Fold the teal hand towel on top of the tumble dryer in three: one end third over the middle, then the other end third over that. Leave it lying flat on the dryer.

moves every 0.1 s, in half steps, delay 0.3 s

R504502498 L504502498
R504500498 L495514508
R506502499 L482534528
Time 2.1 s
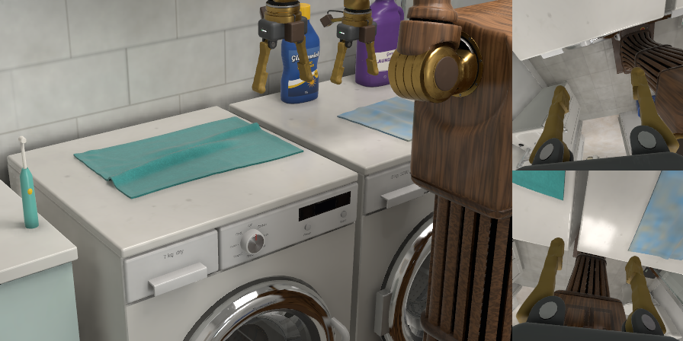C524 R559654724500600500580500560100e632583742 L515631640501600499580499560100e584539635

R510502505 L470560551
R515500509 L460582568
R523500514 L453594576
R529500515 L447598579502502502500
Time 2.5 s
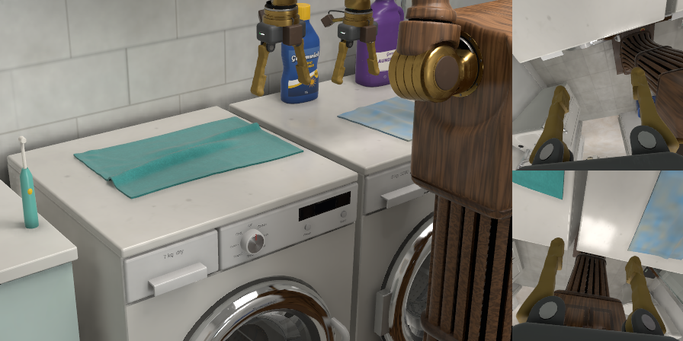C524 R560654724500600500580500560100e632583743 L514634642501600499580500560100e582539636

R534502519 L443596583e389568584
R534500521 L445590587e401576587
R536500523 L446588593502502502500e409586588
R538498523 L444588595e413596586
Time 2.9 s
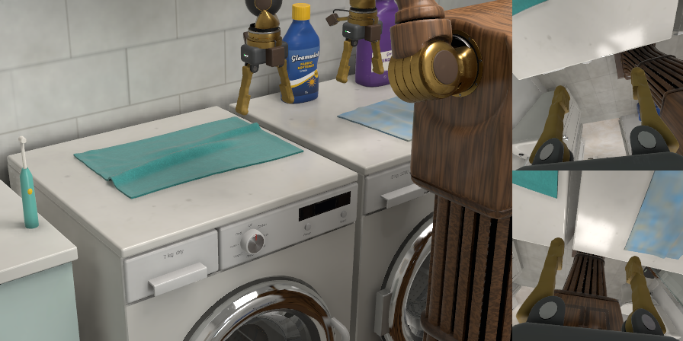C524 R563654726500600500580500560100e636583745 L506649655502600499581500559100e567544645

R538500523 L438590596e415606582
R536500523 L434592594502502502500e419616579
R532502521 L438594590
R528502518 L445598581
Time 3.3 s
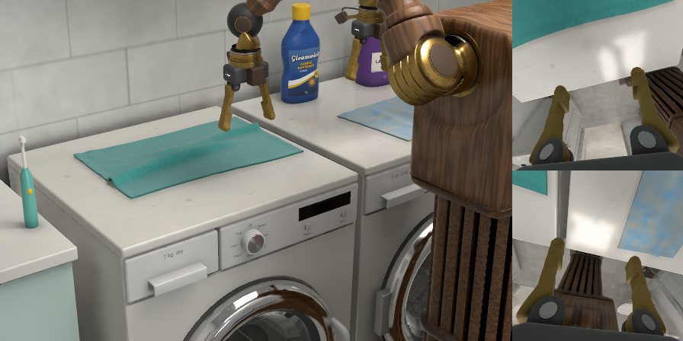C524 R569653731500600500580500560100e641582748 L496663671501600499581500558100e554554656

R521502512 L459596562502502504500
R517502509 L471588541
L484566522
L493538509
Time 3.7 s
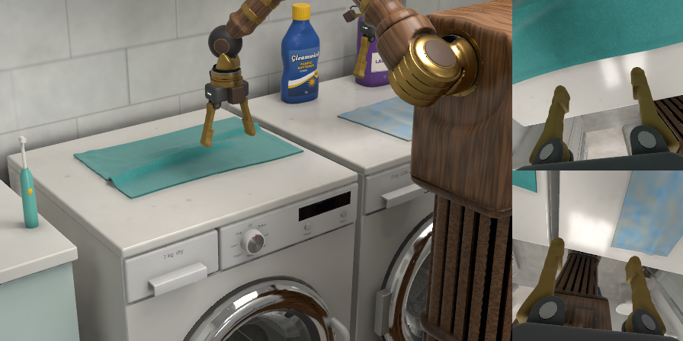C524 R574654734500600500580500560100e647582751 L486678685502600499582499558100e542569666

R504500498
L502504498
L504502496502500500500
hold
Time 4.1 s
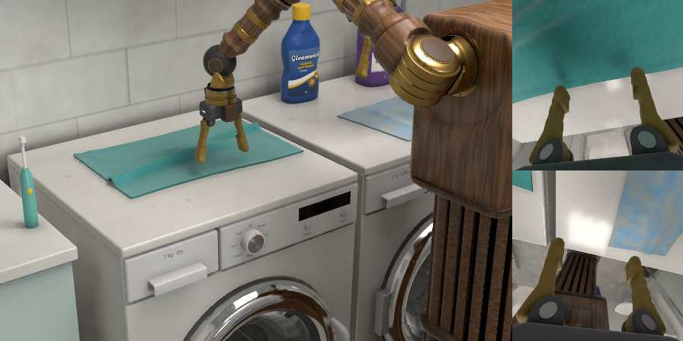C524 R575654736500600500580500560100e649582751 L483689690500600499582500557100e537580670

L502500496
hold
hold
R504502496
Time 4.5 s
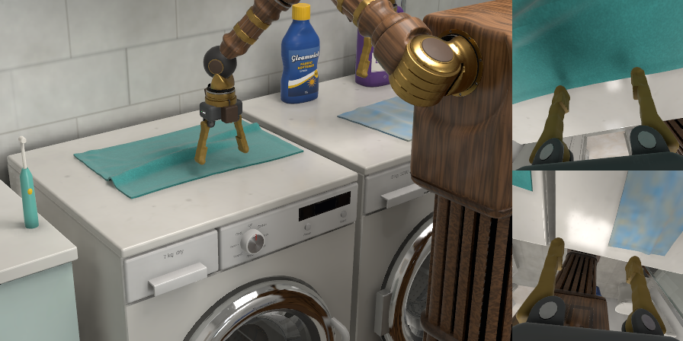C524 R575654736500600500580500560100e649582751 L483689690500600500582500557100e536580669

R505502493 L504500496
hold
R504502496
hold
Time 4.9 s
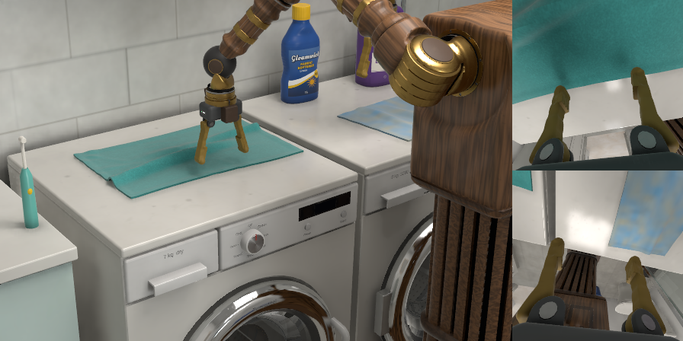C524 R575654735500600500580500560100e649582751 L483689690500600500582500557100e536580669

hold
L498516500
L496530502
L498540502
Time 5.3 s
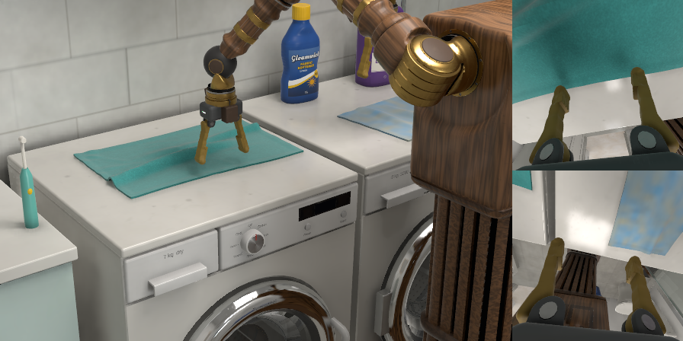C524 R576654735500600500580500560100e649582751 L483689689500600500582500557100e536580669

L500540500
L502532498
L506524495
L514514481
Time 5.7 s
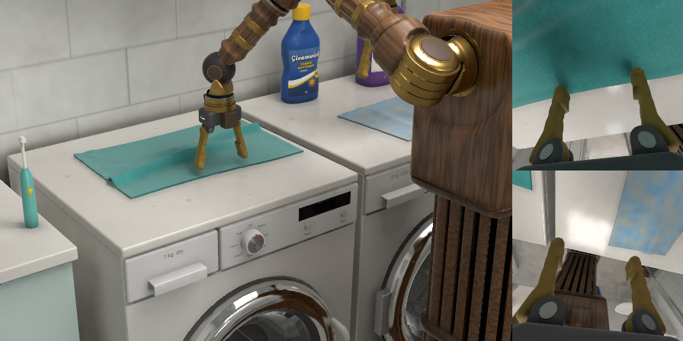C524 R576654735500600500580500560100e649582751 L482693690501600500582500557100e535582670

L529510461
L545512440e500500498
L556514427
L561516418
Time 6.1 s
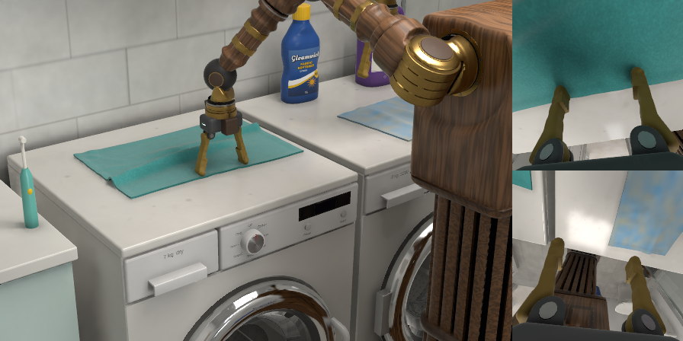C524 R576654735500600500580500560100e649582751 L483696689500600500582500557100e534585670

L563516416
L559516418
L554514427
L539500446
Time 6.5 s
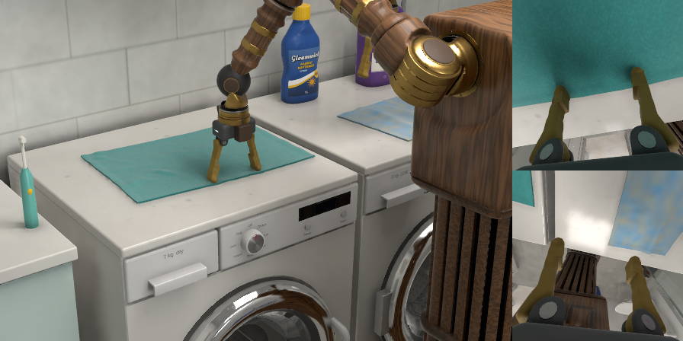C524 R576654735500600500580500560100e649582751 L491696679499600501582500557100e534578666

L523480470
L512458501
L505440532502498502490
L504438568504500504484
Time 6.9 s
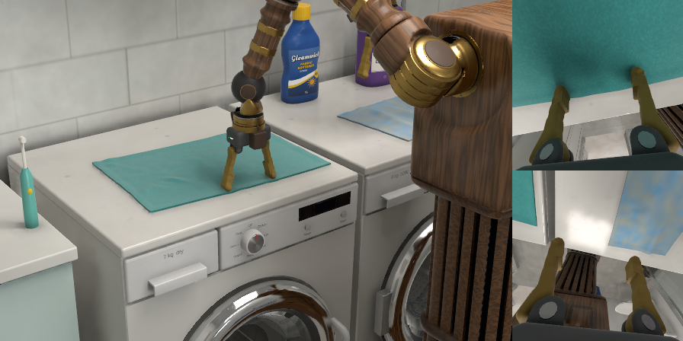C524 R576654735500600500580500560100e649582751 L499696669500600501582500557100e532572659

L501446598507500505475e564512565
L501460620508500505500e561530573
L503470630508500505485
L508480632508500505500
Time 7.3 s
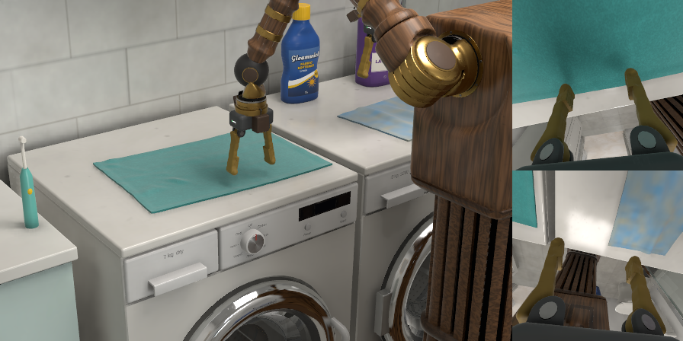C524 R576654735500600500580500560100e649582751 L499687676499600502582500557081e539567660

L509486628508500505488
L511494628510500505500
L516500631510500505490e511568551
L518502633510500505500e500572546
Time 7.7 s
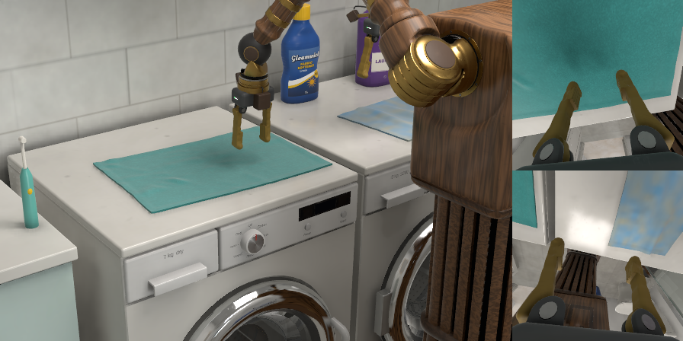C524 R576654735500600500580500560100e649582751 L499682697496600506582500557056e550569670

L520504633511500507495e490576541
L516506633511500507500e479586538
L512512631511500507500e475600538
L509520626511500507500
